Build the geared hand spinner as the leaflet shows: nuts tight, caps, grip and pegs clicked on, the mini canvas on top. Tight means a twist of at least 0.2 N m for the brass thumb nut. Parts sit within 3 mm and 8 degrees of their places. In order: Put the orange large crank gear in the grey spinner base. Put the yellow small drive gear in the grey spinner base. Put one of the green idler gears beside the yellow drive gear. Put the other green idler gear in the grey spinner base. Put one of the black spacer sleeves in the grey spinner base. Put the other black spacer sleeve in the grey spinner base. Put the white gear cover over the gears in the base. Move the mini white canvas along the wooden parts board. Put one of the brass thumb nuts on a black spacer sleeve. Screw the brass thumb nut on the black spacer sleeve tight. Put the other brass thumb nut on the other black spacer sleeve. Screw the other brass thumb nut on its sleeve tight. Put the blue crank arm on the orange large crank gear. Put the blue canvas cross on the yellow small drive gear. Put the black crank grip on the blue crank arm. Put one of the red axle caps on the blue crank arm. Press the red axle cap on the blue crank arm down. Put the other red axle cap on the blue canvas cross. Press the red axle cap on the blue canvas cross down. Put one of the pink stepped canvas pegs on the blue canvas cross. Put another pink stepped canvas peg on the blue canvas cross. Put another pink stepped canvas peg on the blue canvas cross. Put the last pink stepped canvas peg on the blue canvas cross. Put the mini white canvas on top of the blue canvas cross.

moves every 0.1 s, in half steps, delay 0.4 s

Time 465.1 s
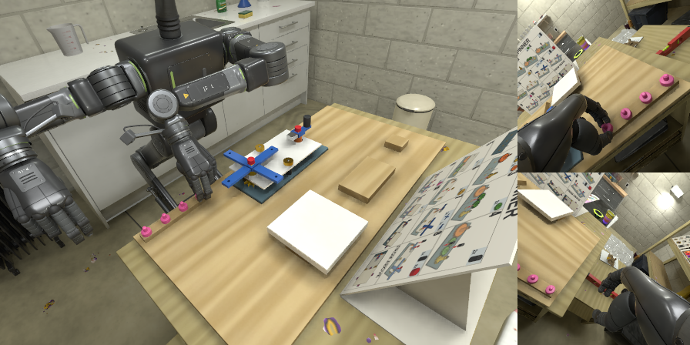C540 R410596333500600500572500431032t515523624i524570625m506570625r490540566l479539559e331578385 L454622378500600501435500576012t516466623i524439625m507439624r490460560l479460555e504567442

L503492500t502482494r500499498
L503488500i498509497m500507497l500499499
L503486500t502483494r500499499l500499499
L501484501t502483494i498508497m500506497r500498499
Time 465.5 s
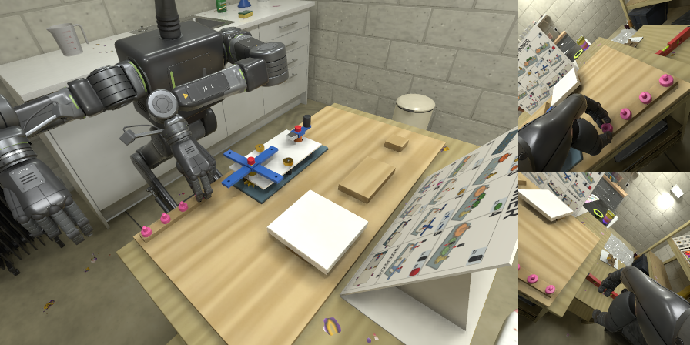C540 R410596333500600500572500431034t515523624i524571625m506571625r490540566l479539559e331578385 L454622378500600501435500576012t515466623i524439625m506439624r490459557l478459552e504567442

L501482501
R507502510 L501472507t502481493i498510497m500508497
R521512524 L506456511499498501500t502478492i498512496m500509496
R538526541 L516440527t503477491i498513496m500510496e516456513
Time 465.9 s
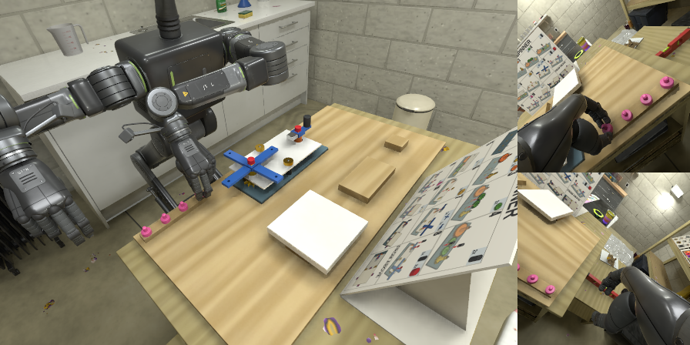C540 R410596333500600500572500431040t515520624i524574625m506574625r490540566l479539559e331578385 L454619377500600500435500576013t515466624i523438625m506439624r490458556l478458551e504566442

R556538558 L533438549500494500500e534434528
R563548567 L549442570500492500500t502478491e546416542
R566550570 L556454583500490500500t502479492i499512496e554428551
R556550560 L560464587500490500500t502480493m500509496e557440556
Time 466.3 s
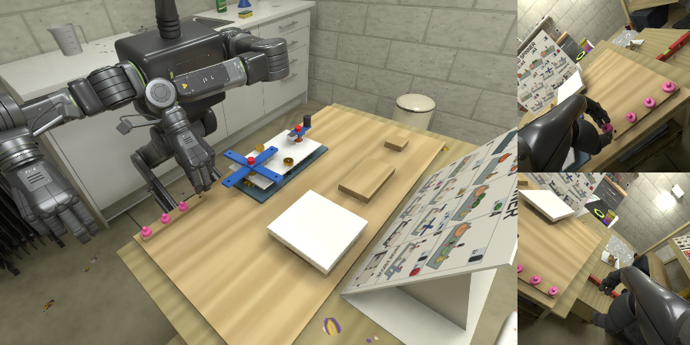C540 R414599336500600500572500431040t515520624i524574625m506574625r490540566l479539559e331578385 L455613379500600500434500576012t515466623i523438625m506439624r490457556l478458551e506562443

R538544541 L559474589500492500500t502481493i498511496e556448558
R520534522 L553488577501494499500t501483493i498510496m500508496e550460555
R507518510 L537508559503496500500t501484495i498509497m500507497
L521518535
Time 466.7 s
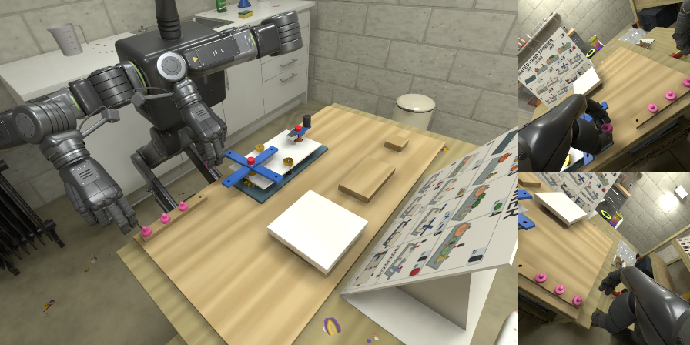C540 R425608348500600500572500431040t515520624i524574625m506574625r490540566l479539559e333576382 L465603393500600499430501572012t515466624i524439625m506439624r490457556l478458551e516548452

Lt502481493i498510496m500508496
hold
Lt502482494m500507497
Lt502481493m499508497
